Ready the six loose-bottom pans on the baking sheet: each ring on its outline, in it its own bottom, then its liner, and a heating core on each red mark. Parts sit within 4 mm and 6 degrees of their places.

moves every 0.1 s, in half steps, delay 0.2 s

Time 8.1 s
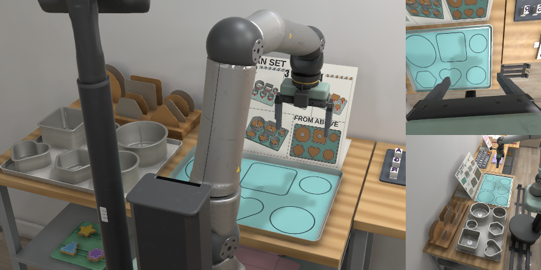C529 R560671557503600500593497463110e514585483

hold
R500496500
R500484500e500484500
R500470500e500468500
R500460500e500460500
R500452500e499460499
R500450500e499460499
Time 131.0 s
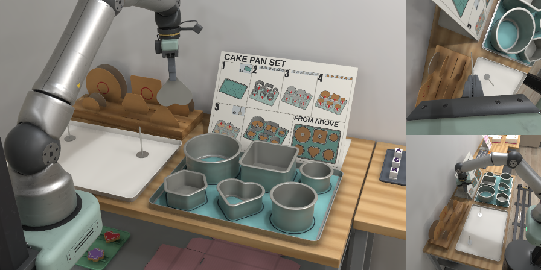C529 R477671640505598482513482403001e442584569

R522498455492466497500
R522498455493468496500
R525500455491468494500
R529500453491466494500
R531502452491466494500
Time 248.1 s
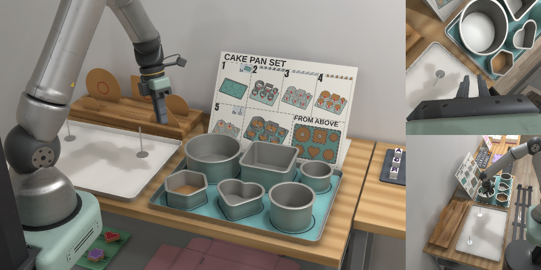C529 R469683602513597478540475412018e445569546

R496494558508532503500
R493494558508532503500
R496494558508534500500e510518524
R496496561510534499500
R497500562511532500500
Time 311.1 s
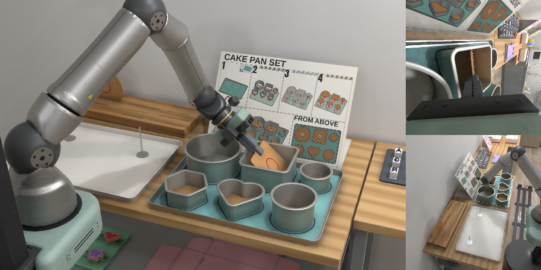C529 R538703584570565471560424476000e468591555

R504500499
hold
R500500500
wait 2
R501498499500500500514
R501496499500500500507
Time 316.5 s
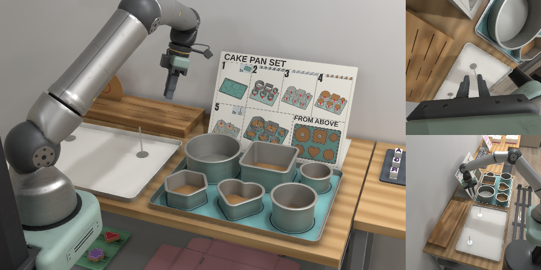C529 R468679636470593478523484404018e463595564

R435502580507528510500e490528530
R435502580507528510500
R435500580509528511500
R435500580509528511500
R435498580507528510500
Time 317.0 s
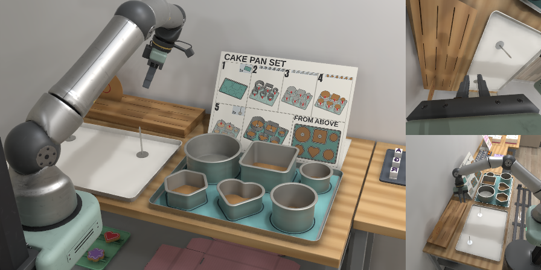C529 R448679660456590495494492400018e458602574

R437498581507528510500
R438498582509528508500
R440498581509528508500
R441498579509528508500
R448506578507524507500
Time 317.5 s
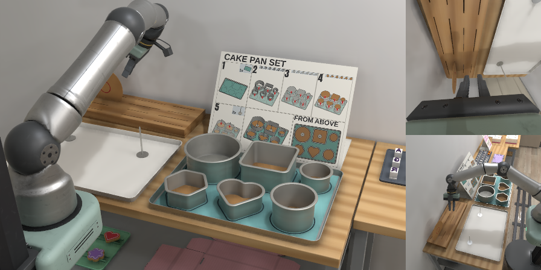C529 R430679682449585514468496405018e450609584

R459514572506518506500
R469524557504510504500
R479530538
R486528526
R487524516
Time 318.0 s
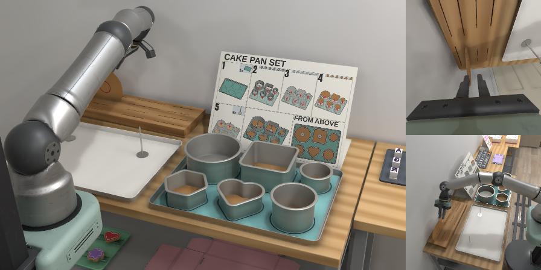C529 R421684697448582522458498409018e441622593

R487522510
R487522507
R489520506
R492516503
hold
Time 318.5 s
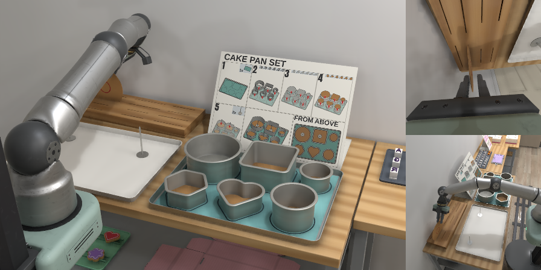C529 R417690700448582522458498409018e437628596

hold
hold
hold
R503500508500500500494
R506502514500500500482
R504502510
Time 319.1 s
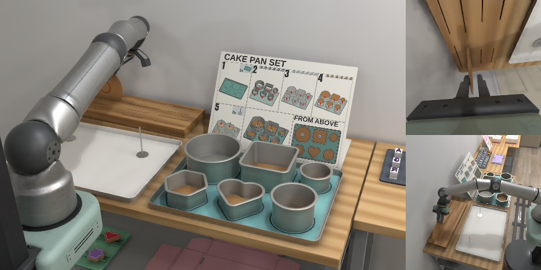C529 R417691701448582523458498409018e436630597

hold
hold
hold
hold
R500492497
R501482496
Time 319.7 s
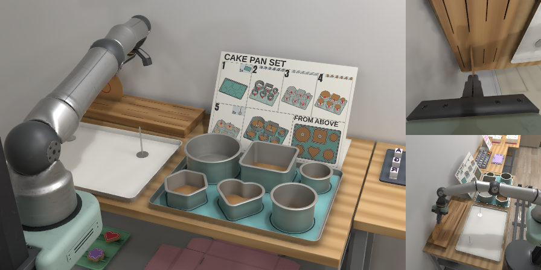C529 R418691702448582523458499409000e435633598

R501474496
R503476497
R503478497
R503474494
R506466486
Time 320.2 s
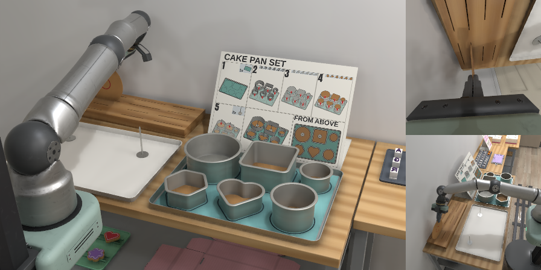C529 R418685701448582523458499409000e435629597

R510460476
R514454469e532442470
R518450465497498500500
R522456457496492499500
R524466448492484497500
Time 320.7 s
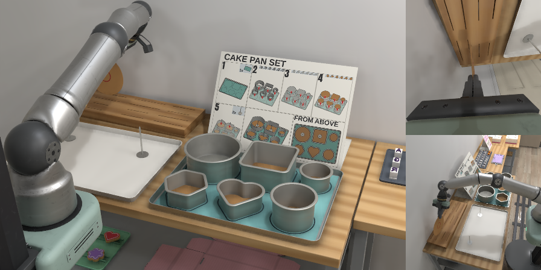C529 R421675696448582522458498409000e442616591

R529476439487478496500
R534482435484472493500
R538486431483470494500
R538486431483470494500
R541486431482470493500
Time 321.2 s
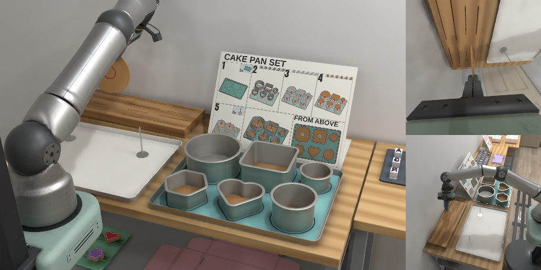C529 R429667680449586504476490403000e445610586

R541488431482470493500
R542490432483468492500
R544490433483468492500
R541492436484470490500
R542496440484470487500
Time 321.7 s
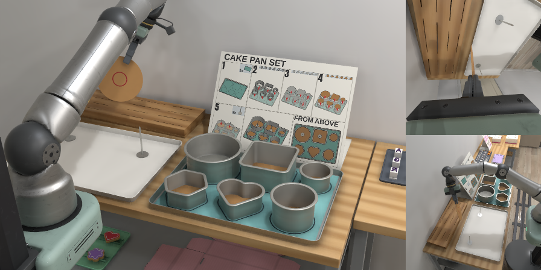C529 R440664661458588477503475403000e447608584

R542496443484468487500e504486493
R539496446486468489500
R541498445487470487500
R537500449487472487500
R521500470491482492500
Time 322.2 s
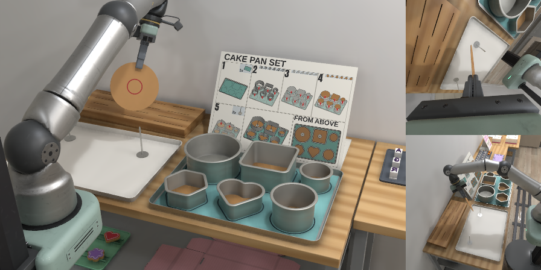C529 R453662643480586454528460413000e448601581

hold
hold
hold
R517502477496488493500
R532502456490474487500
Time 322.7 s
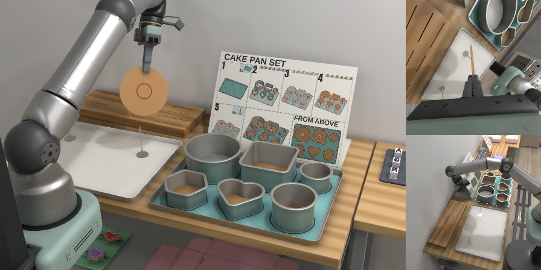C529 R456662639487585449534456417000e447599580

R537498452490470484500
R537500457490470484500
R537500457490470484500
R537502457490470484500e497472475
R537504457490470484500
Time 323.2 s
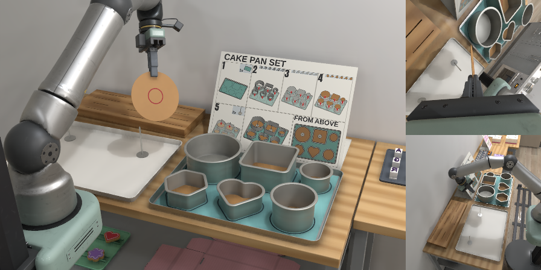C529 R465663628511581442546444431000e445591574

R537508457493470484500
R537510460493470484500
R538508462491470483500
R538510462494470483500
R537512460497472483500
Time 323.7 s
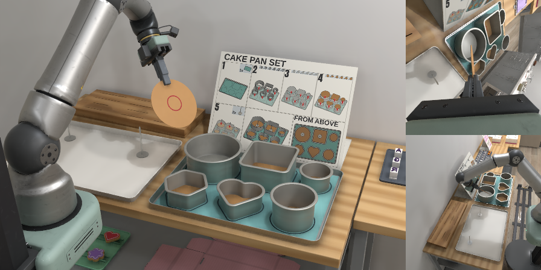C529 R476665616543571444554430453000e444582567

R537516463497472483500
R538520467497472483500
R535522470499474484500e501488482
R532524476499478487500
R530526481500484492500
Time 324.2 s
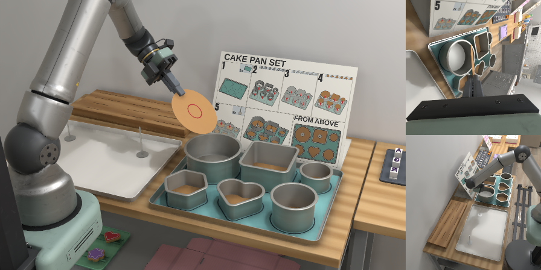C529 R486670606567561457553421470000e442576560

R525528486500490494500
R520530489500494497500
R516532493
R513528493
R508520494
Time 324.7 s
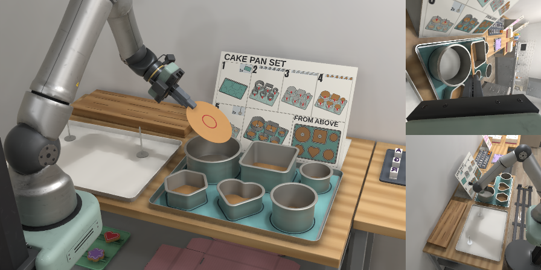C529 R493677602573557463551418475000e444578561

R504510499
hold
R500500500
hold
hold
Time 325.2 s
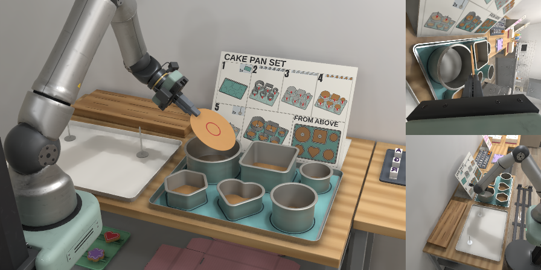C529 R494681601573557463551418475000e445579562

hold
R501506496
R503514494
R503518497
R501522501
R500526500
R500528500
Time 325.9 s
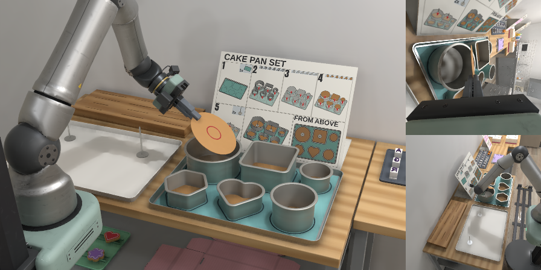C529 R495685601573557463551418475000e446581563

R500528500
R500528500
R501526499
R501524499e513514507
R501524499
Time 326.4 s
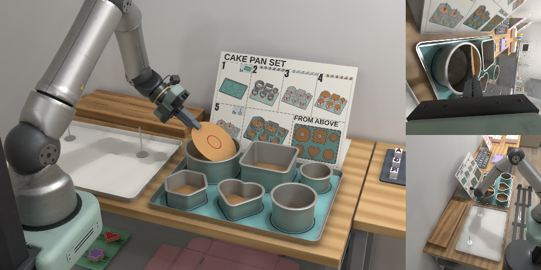C529 R495693601573557463551418475000e448585567

R500528497
R499528499
R500526500
R501522501
R500516500
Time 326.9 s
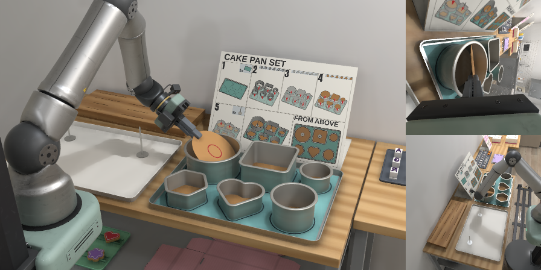C529 R495700600573557463551418475000e450590570

R500510500
hold
hold
hold
R500500500501500501514
R500500500501500501507
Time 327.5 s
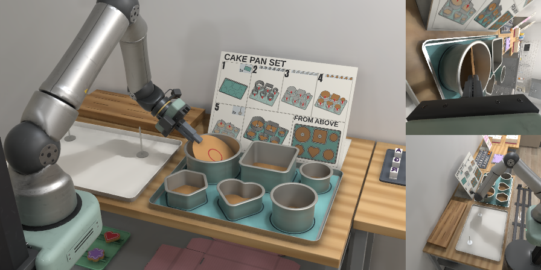C529 R495702601573557463551418475000e451592571

R500500500501500501500
R500500500503500506500
R499500501507500513500
R499502501510500518500
R499502501511500523504
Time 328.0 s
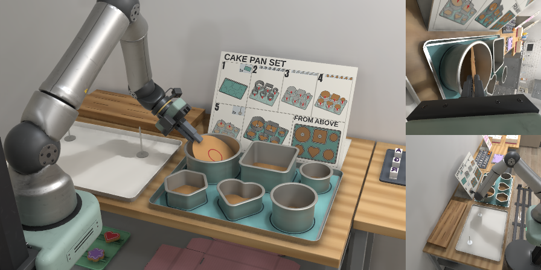C529 R495702601569564466557423471005e452590569

R496502501513500524500
R497502500513500524500
R499502501510500521500
R499500501507500516500e518492473
R494492503506500508500
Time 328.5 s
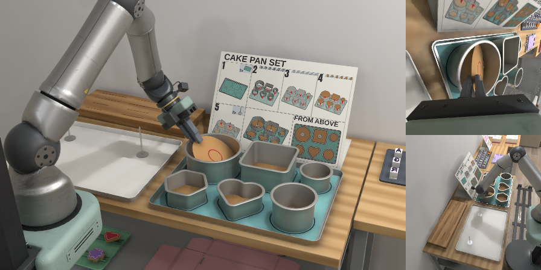C529 R494703601554580473571440464007e456585560

R490484504
R487480507500500503500
R487478507500500503503
R489474506501500504500
R489468506506500508505
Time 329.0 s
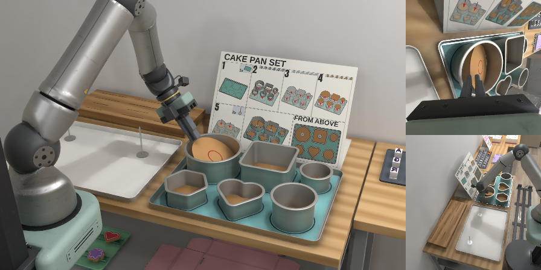C529 R491698603551583475574444463010e456582556

R490460504509500514500
R490456501510500518503
R490460504509500517500
R493468504506500514500
R494480503504500510500
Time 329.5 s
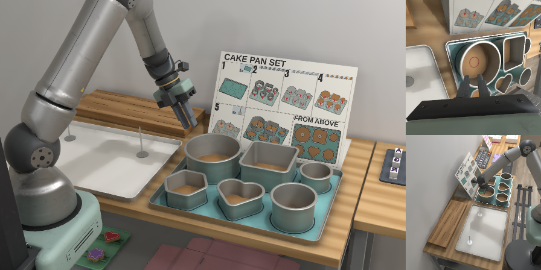C529 R489688604540590481580456460018e454575547

R496488501503500506500
hold
R500500500500500500505
hold
hold
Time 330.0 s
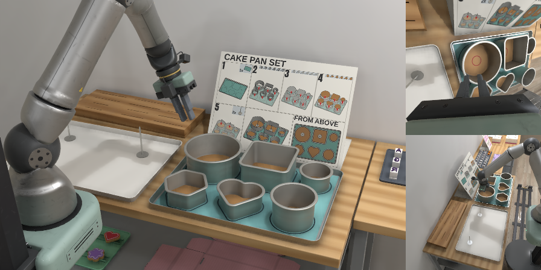C529 R488685604535592483582461459023e454573544

R500500500500500500497
hold
hold
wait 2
R490502504501500504500
R476506510503498508504e508504497
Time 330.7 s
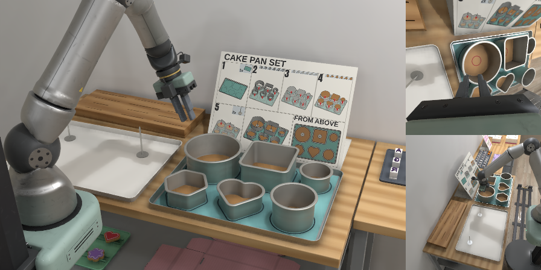C529 R488685604535592483582461459020e454573544

R459510519506496511500
R444512526507496516503
R425510533509496520500
R417510536510494524500e508508500
R413512537511494525500
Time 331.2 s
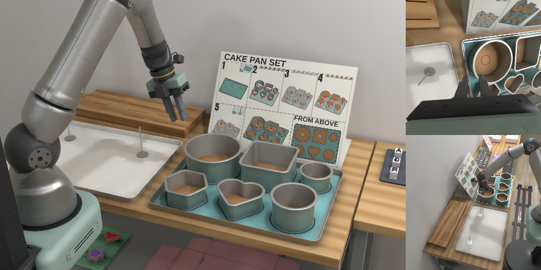C529 R477687609526596488587472459023e455574544

R414516536511494525500
R422522533510494521500
R438530526507496516505
R462538516504498510500e517524523
R480542509
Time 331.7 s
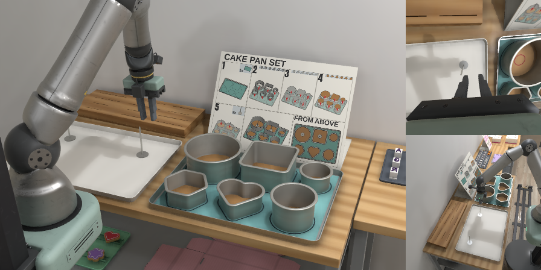C529 R454691618505600498593495463023e458578548

R493538504501500501497
R499534501
R500530500
R500530500
R500524500
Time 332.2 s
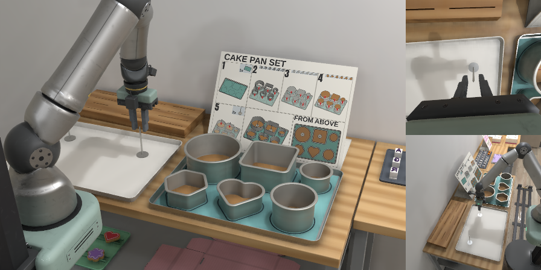C529 R450702620502600500593498463025e460583553

R500518500
hold
hold
R500500500
hold
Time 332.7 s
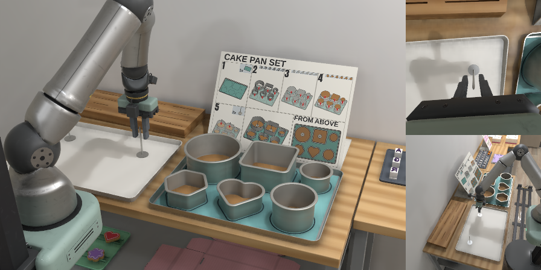C529 R450707620502600500593498463025e461585555

hold
hold
R499500499500500500489
R499500496500500500475
hold
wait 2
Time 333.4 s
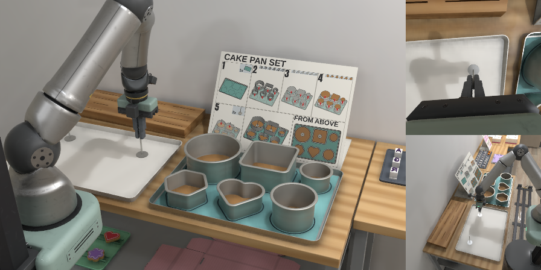C529 R450707620502600500593498463004e460585555

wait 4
R500488500
R500474500e500490486
R503464497
R507458496
R514454491
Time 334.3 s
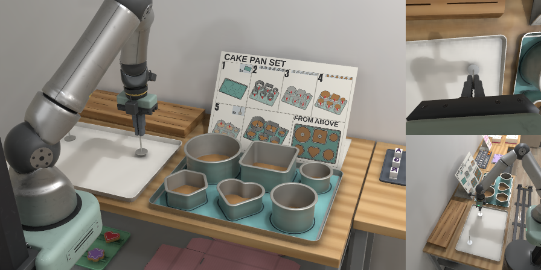C529 R450702620502600500593498463004e460582552

R528452489
R544444481
R558438476e505478446
R571446471
R578460470
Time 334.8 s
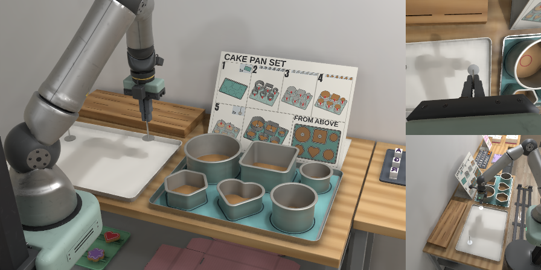C529 R459687615502600500593498463004e460576541

R583478470
R585492468e528510469
R585498468
R585496466
R582498466
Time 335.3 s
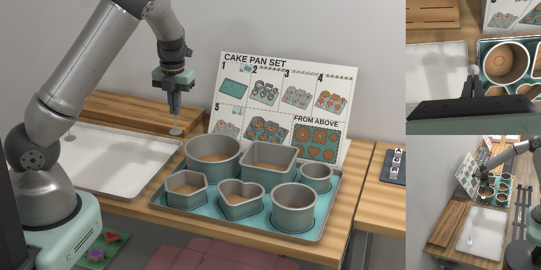C529 R483681607502600500593498463004e465576530

R582502466e528518474
R586502464
R589502464
R590502466
R590504468e534530483
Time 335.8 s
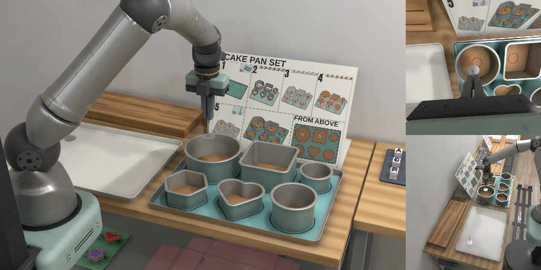C529 R506681597502600500593498463004e473581523

R589502467
R588500466
R582500466e525532486
R575504467
R559514474
